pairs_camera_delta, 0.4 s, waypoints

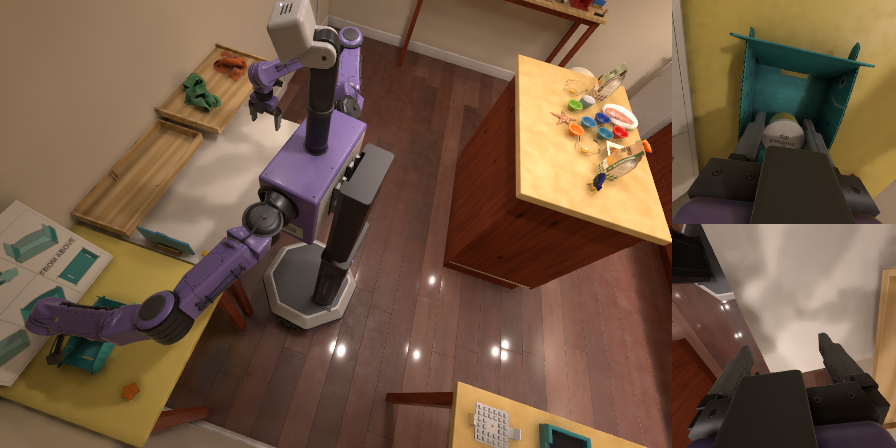R -281 -411 1221, -13 49 86, -91 -40 8, 94. L -713 324 912, -13 49 86, 97 26 -1, 51. Base. Camera 1865, 13 -49 -86

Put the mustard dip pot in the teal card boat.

R: position x=+0 y=+0 z=+0 | L: position x=+0 y=+4 z=+6 rotation rx=+0.0 ry=-0.2 rz=+0.1 grip=-9 | base forward=+0 left=+0 turn_left=+0.0
